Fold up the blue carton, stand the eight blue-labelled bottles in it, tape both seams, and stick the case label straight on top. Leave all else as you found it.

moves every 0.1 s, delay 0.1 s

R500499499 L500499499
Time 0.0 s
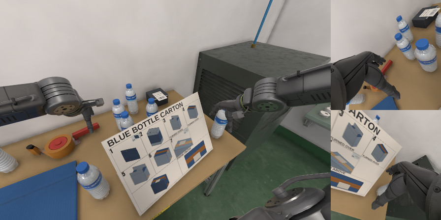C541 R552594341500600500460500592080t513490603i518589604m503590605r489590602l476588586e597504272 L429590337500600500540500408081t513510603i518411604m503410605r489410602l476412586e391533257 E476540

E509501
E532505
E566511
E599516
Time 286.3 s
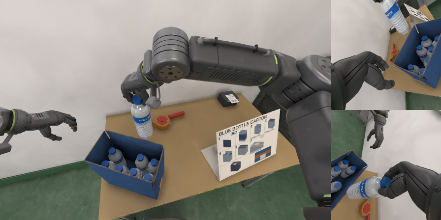C548 R475571321502597523405494532022t512521604i517556605m504556605r490549603l477552592e571544306 L412598312501600507437506423036t513485604i517436605m503436606r489436602l477434592e371545223 E501547

R446498471501489500500 L453484503496467500500
R456497476500491501500 L461487502496473500500
R472498484500494501500 L476491501498482500500
L489495500
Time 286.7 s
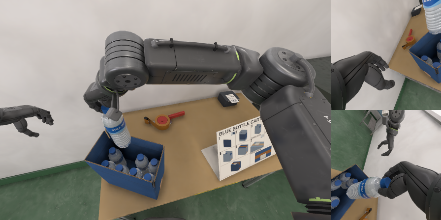C548 R456571312499597524402495519023t512521604i517556605m504556605r490549603l477552592e554541308 L395592314500600501471501404036t513485604i517436605m503436606r489436602l477434592e372542219 E501547

L498497500500497501500
hold
L502499499
hold
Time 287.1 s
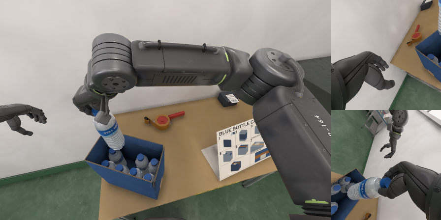C548 R453571310498597523402494516023t512521604i517556605m504556605r490549603l477552592e550541308 L392591314500600500479500402036t513485604i517436605m503436606r489436602l477434592e372541219 E501547

hold
Rt501517495i499490497
R502497499 L502499499
hold
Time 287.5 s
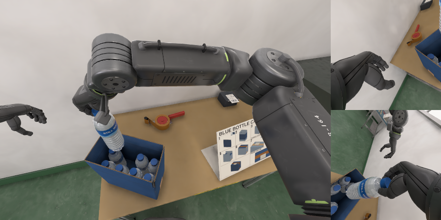C548 R453571310498597523402494516023t512521604i517556605m504556605r490549603l477552592e550541308 L392592314500600500479500402036t513485604i517436605m503436606r489436602l477434592e372541219 E501547

hold
R502498499
hold
hold
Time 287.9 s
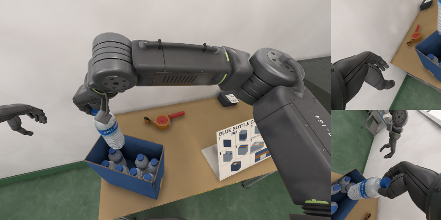C548 R453570311498597523402494516023t512521604i517556605m504556605r490549603l477552592e550541308 L392591314500600500479500402036t513485604i517436605m503436606r489436602l477434592e372541219 E501547

R501512499
R500526500500499500500
R501540502
R502547504
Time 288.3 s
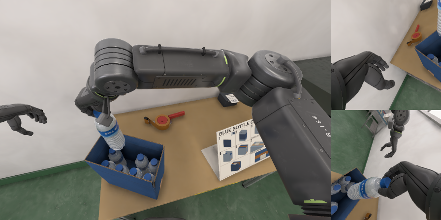C548 R453574311498597523402494516023t512521604i517556605m504556605r490549603l477552592e551543308 L392591314500600500479500402036t513485604i517436605m503436606r489436602l477434592e372541219 E501547

R503549506
R504550507e504526502
R504550508
R504552507
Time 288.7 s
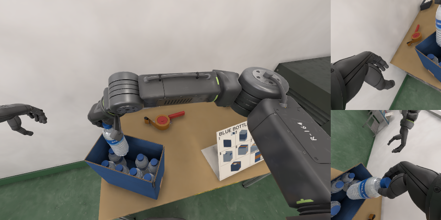C548 R453590313498597523401494516023t513521604i517556605m504556605r490549603l477552592e552553309 L392592314500600500479500402036t513485604i517436605m503436606r489436602l477434592e372541219 E501547

R504555505
R503557503
R503558502
R502559500
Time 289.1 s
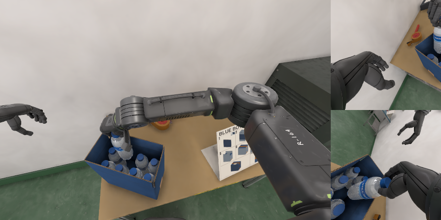C548 R454609316498597523401494516023t513521604i517556605m504556605r490549603l477552592e553563308 L392591314500600500479500402036t513485604i517436605m503436606r489436602l477434592e372541219 E501547

R502561500e496535492
R502562499e495536490
R502560499e494534489
R502556499e494533488
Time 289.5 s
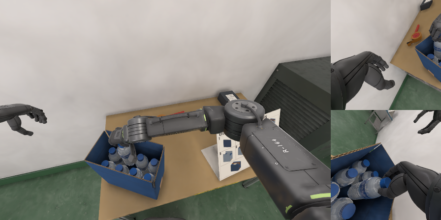C548 R454630317498597523401494516023t513521604i517556605m504556605r490549603l477552592e552576306 L392592314500600500479500402036t513485604i517436605m503436606r489436602l477434592e372541219 E501547

R502544499e494525490
R501532498
R501522498
R501517499
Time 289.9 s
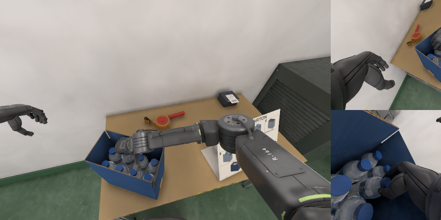C548 R454647317498597523401494516023t513521604i517556605m504556605r490549603l477552592e551586302 L392592314500600500479500402036t513485604i517436605m503436606r489436602l477434592e372541219 E501547

R501511499
hold
hold
hold
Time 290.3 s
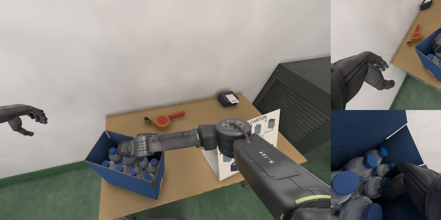C548 R454652317497597523401494515023t512521604i517556605m504556605r490549603l477552592e550588301 L392592314500600500479500402036t513485604i517436605m503436606r489436602l477434592e372541219 E501547

R501501499t500513497i500492498m500494498 Lt500503500i500498500m500498500r500497500l500498500
Rt500505499i500497499m500498499 Li500497500l500497500
Rt500499500i500501500m500501500r500501500l500501500
Ri500501500m500501500r500502500l500502500
Rt501498500i500502500m500502500r500503500l500503500
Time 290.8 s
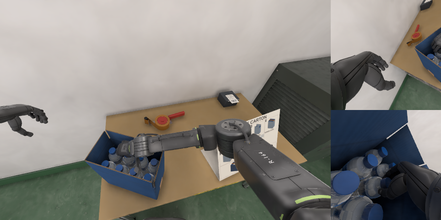C548 R454652317497597523401494516026t512519604i517557605m503557606r490550603l477552592e550589301 L392592314500600500479500402041t513488604i517434605m503434606r489433602l477431592e372541219 E501547

Rt501498500i500502500m500502500r500503500l500503500
R501493498t501495500i499506500m500506500r500507500l500507500
R501486498i500505500m500506499r500511500l500510500
R501476499t500498500m500503500l500510500
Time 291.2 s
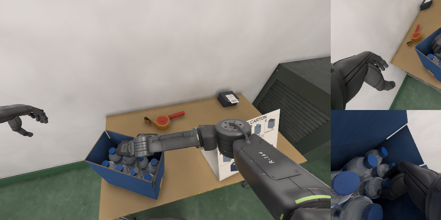C548 R454651317498597523401494516034t513515604i517562606m503562606r490556603l477558592e550589301 L392592314500600500479500402041t513488604i517434605m503434606r489433602l477431592e372541219 E501547

R501468499m500501500r500506500
R500459497l500502500
R499453493e501473511
R499446491e500469511
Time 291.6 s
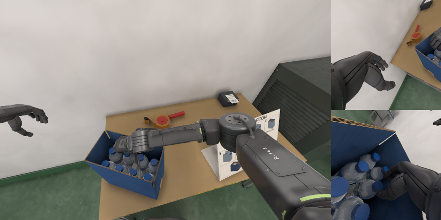C548 R454641317497597523401494516037t513514604i517564606m503564606r490564603l477566592e551584303 L392592314500600500479500402041t513488604i517434605m503434606r489433602l477431592e372541219 E501547

R500442490e501466511 L503499499
R505438492500502500500e504466509 L509499501500502500500
R513439495499505501500e513466508 L520501505500505499500
R530452503499511502500 L541502513501511499500
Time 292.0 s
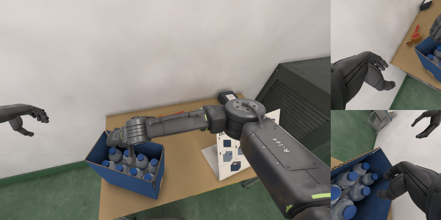C548 R454622314497597524402493517037t513514604i517564606m503564606r490564603l477566592e552573307 L393592315500600500478500403041t513488604i517434605m503434606r489433602l477431592e372542219 E501547

R546470510498517503500 L561504520502516499500
R558484516498521504500 L575505525502520498500
R563490519497522504500 L581505527502521498500
R564492519497523504500 L582505527502522498500
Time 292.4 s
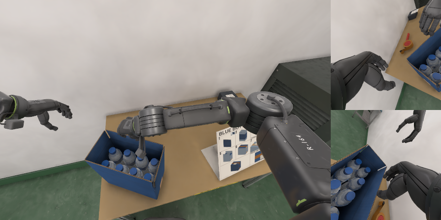C548 R468611317498597522407490534037t513514604i517564606m503564606r490564603l477566592e564568307 L412593322501600501461502408041t513488604i517434605m503434606r489433602l477431592e370547230 E501547

R564493518497523504500 L581505526503522498500
R563493517497523504500e553499479 L581505526503522497500e517536573
R564493518498523504500e551497476 L581504526503522497500e525534574
R564493518498523504500e549495474 L582504526503522497500e533531574
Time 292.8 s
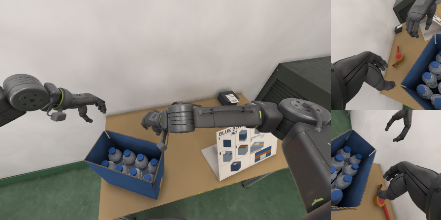C548 R488609323498598519419487557037t513514604i517564606m503564606r490564603l477566592e582569301 L439595331504600503439505421041t513488604i517434605m503434606r489433602l477431592e372559253 E501547

R565494519498523504500 L582505526503522498500e540528572
R564494518497523504500 L582506526503522498500
R564493518497523504500 L582505527503522498500
R564493518497523504500 L582505527503522498500
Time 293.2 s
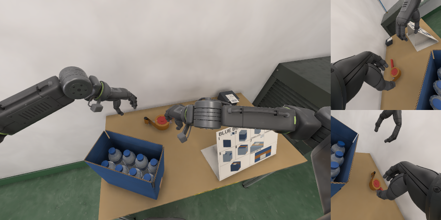C548 R509606329498598517437485577037t513514604i517564606m503564606r490564603l477566592e598567292 L465597340508600503421508439041t513488604i517434605m503434606r489433602l477431592e383569277 E501547

R563493517498522504500 L581505527503521497500
R561492517498522504500 L578505526503521497500
R557492516498520503500e525491471 L573505524503519497500
R548494513498518503500e520490476 L562504520503517498500
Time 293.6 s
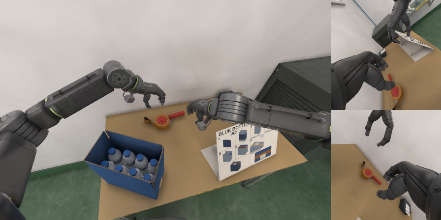C548 R529604335497599515460485590037t513514604i517564606m503564606r490564603l477566592e609566280 L491599349511599503409511460041t513488604i517434605m503434606r489433602l477431592e403574296 E501547

R537495510499514502500 L548504516503513498500
R523497506499509501500 L529502509502508499500
L513501504
hold
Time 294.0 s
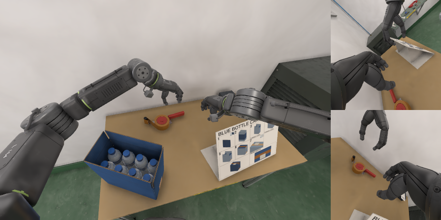C548 R541603339496599513474486595037t513514604i517564606m503564606r490564603l477566592e614563273 L507601354513599503404513474041t513488604i517434605m503434606r489433602l477431592e420575304 E501547

hold
hold
hold
hold
hold
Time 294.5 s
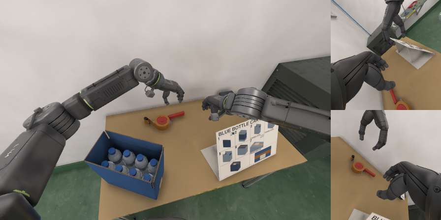C548 R542603339497599513474486596037t513514604i517564606m503564606r490564603l477566592e615563273 L508601354513599504404513474041t513488604i517434605m503434606r489433602l477431592e421575305 E501547

R498499499 L498499500
hold
hold
L498499499
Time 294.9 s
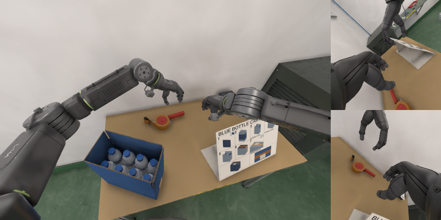C548 R541603339497599513474486596037t513514604i517564606m503564606r490564603l477566592e615563273 L507601354513599504404514474041t513488604i517434605m503434606r489433602l477431592e421575305 E501547

hold
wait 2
B496502503
B485508512
B471515523
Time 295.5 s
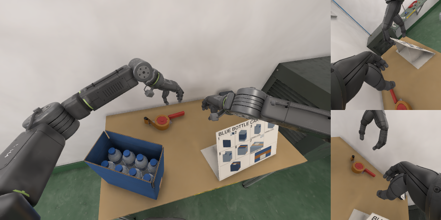C548 R541603339497599513474486596037t513514604i517564606m503564606r490564603l477566592e615563272 L507601354513599504404513474041t513488604i517434605m503434606r489433602l477431592e421575304 E501547

B461519531
B460519533
R497498496 B467516527
B481510516
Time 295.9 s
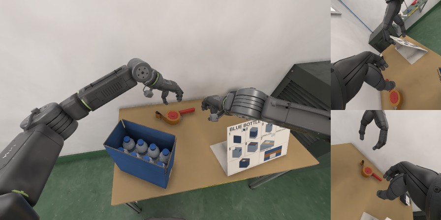C548 R541602338497599514474486596037t513514604i517564606m503564606r490564603l477566592e616563273 L507600354513599504404514474041t513488604i517434605m503434606r489433602l477431592e421575304 E501547

B491507507
B490513508
B482525515
B473536523
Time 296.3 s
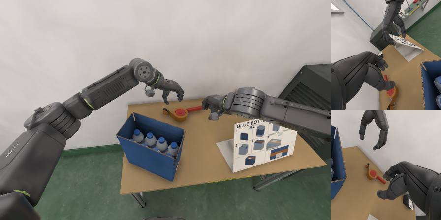C548 R541604340496599513475487596037t513514604i517564606m503564606r490564603l477566592e613563272 L507601355513599503404513474041t513488604i517433605m503434606r489433602l477431592e420575304 E501547

B467543527
B466545528
B469540525
B476531520
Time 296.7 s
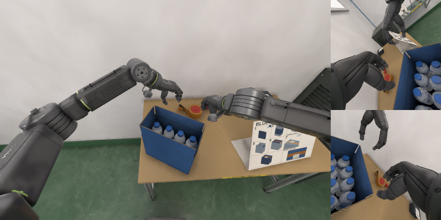C548 R541602339497599514474486596037t513514604i517564606m503564606r490564603l477566592e616563274 L507600354514599504404514474041t513488604i517433605m503434606r489433602l477431592e421576305 E501547

B485519512
hold
hold
hold
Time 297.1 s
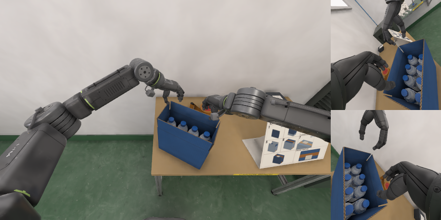C548 R542603340497599513474486596037t513514604i517564606m503564606r490564603l477566592e617563274 L508601355513599504404514474041t513488604i517433605m503434606r489433602l477431592e423576306 E501547

hold
hold
hold
hold
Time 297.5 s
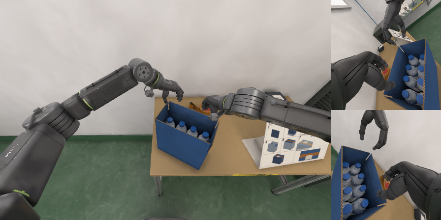C548 R541603339497599513474486596037t513514604i517564606m503564606r490564603l477566592e615563273 L507601354513599504404513474041t513488604i517433605m503434606r489433602l477431592e421575304 E501547

hold
R500516500t500499500i500502500m500501500r500502499l500502500 L500516500
R499530500t500498500i500503500m500503500r500503499l500503500 L500531500
R498541500r500503500 L499542500
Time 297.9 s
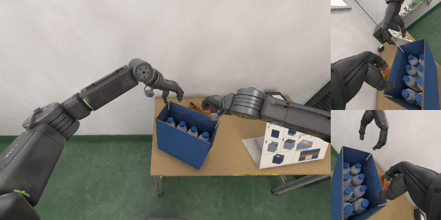C548 R541604339497599513474486596037t513514604i517564606m503564606r490564602l477566592e615563273 L507602355513599504404514474041t513488604i517433605m503434606r489433602l477431592e421576304 E501547

R498541500 L498541501
R498529500t500499500 L498529500
R499516499
hold
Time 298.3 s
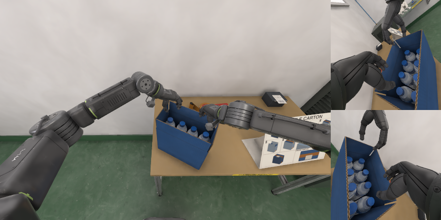C548 R541617340497599513474486596041t513513604i517566605m503567606r489567602l477569592e614569273 L507614355513599503404514474041t513488604i517433605m503434606r489433602l477431592e422582302 E501547

hold
L499500499
R499499499
hold
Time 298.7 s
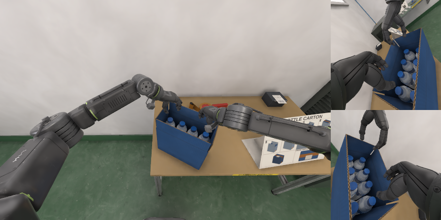C548 R541618340497599513474486596042t513512604i517566605m503567606r489567602l477569592e614570273 L507616355513599504404514474041t513488604i517433605m503434606r489433602l477431592e422583302 E501547

hold
hold
R499498499
hold
hold
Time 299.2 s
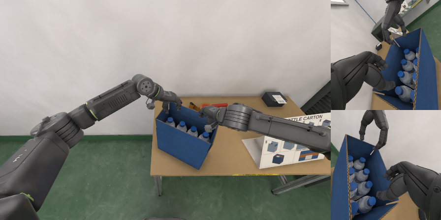C548 R541618340497599513474486596042t513512604i517566605m503567606r489567602l477569592e614570273 L507616355513599504404514474041t513488604i517433605m503434606r489433602l477431592e422583302 E501547

hold
R499512499 L498511497
R498524499 L497523495
R498536499 L496534494
R499538500e495515501 L496537493
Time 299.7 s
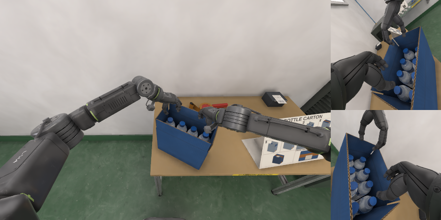C548 R541621340497599513474486596042t513512604i517566605m503567606r489567602l477569592e613571273 L507619355513599504404513474041t513488604i517433605m503434606r489433602l477431592e422584301 E501547

R501531503 L494530490
R504521507 L492521486
R507509512 L490510481
R509503516 L488503478
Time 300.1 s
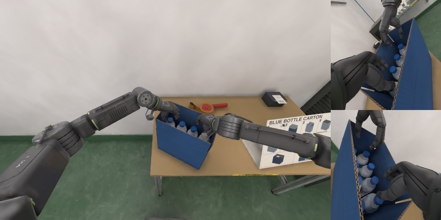C548 R541632341497599513474486596042t513512604i517566605m503567606r489567602l477569592e612576273 L505630352513599504404514474041t513488604i517433605m503434606r489433602l477431592e420590298 E501547

R511500519 L486501476
R512501521 L486501475e478500489
R512503521 L486504475e479500489
R511506519 L488505478t504505501
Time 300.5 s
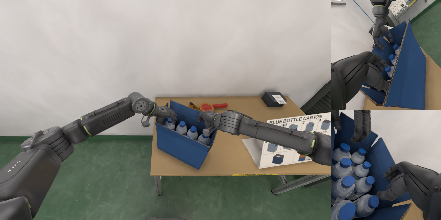C548 R544633347497599513474486596042t513512604i517566605m503567606r490567602l479566592e611575274 L501631345513599504404514474038t510484604i517433605m503434606r489433602l477431592e413591295 E501547

R504502507 L495502491t506507501
R497495493l496505499 L503495505t508509501
R493485484r499504500l495506499 L508485514t510512501
R491475482r498504500l494507499 L509475516t510512501
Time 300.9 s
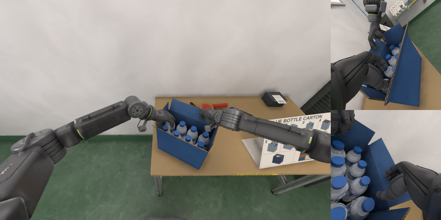C548 R546634350497599514474486596042t513512604i517566605m503567606r490565602l480564592e611575275 L499631342513599504404514475035t508482604i517433605m503434606r489433602l477431592e411590293 E501547

R491464484r499502500l495506499e506483499 L508464513t508510500
R492456486r500499500l496505499 L506456510
R494456489l500501500 L504456507t502503500
R495462492l502498501 L503462505t496497500
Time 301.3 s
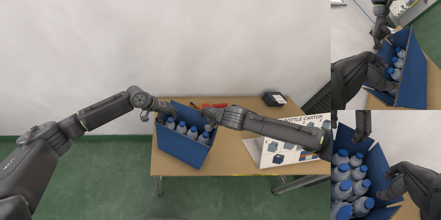C548 R544624345497599514474486596042t513512604i517566605m503567606r489568602l474572591e613571274 L502621347513599503404513474047t518493605i517433605m503434606r489433602l477431592e414586297 E501547

R497476495l503497501 L502475503t495494500
Lt495495500
hold
hold
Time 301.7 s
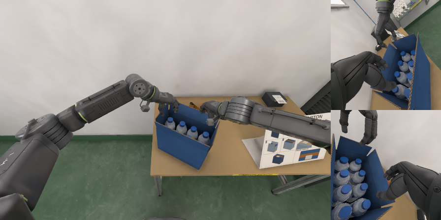C548 R543614344497599513474486596042t513512604i517566605m503567606r489567602l477569592e614567274 L503612349513599504404513474043t514490605i517433605m503434606r489433602l477431592e415582300 E501547

Lt500499500
L499499499
R504499499502501502500t500494500i500506500m500505500r500506500l500505500 L499500506500498497500t500505500i500494500m500494500r500494500l500494500
R513499499506505505500t500489500i500511500m500511500r500511500l500507499 L497501518499495493500t500511500i500489500m500488500r500488500l500492499
R524500500511509509500t500487500i500513500m500512500r500513500l500509498 L496503534498490486500t500513500i500487500m500487500r500487500l500492498
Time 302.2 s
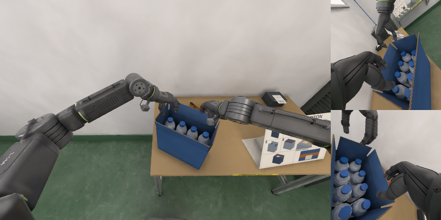C548 R543614344496599514475486596044t513511604i517568606m503568606r489568602l477571592e614567274 L503611349514599504404514474044t513489605i517432606m503433606r489432602l477429592e415582300 E501547

R536502500515514512500 L494504549498486480500l500493497
R543502500518517514500l500503499 L493506558498483477500
R545502499519518515500l500502499 L491507562498481476500
R540502499518516514500 L492506557498483478500
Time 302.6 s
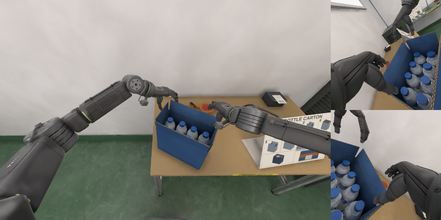C548 R553614345488595529490470595069t513498605i518581606m503580606r489581602l477580590e619569263 L502612363532595504413530461070t513502605i517419606m503420606r489419602l477421590e419586299 E501547

R532502498515513511500 L493506547498485481500
R522501498511509508500 L495504532499489487500
L497503517
R504500499 L498501506501497497500
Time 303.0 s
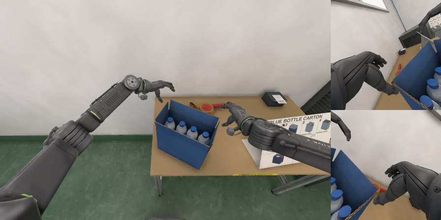C548 R564615345481586548510453588070t513498604i518581606m503580606r489581602l477581589e623570252 L501614380551586507429546447070t513502605i517419606m503420606r489419602l478421590e427590300 E501547

hold
hold
L499499499
R499501499 L499501499
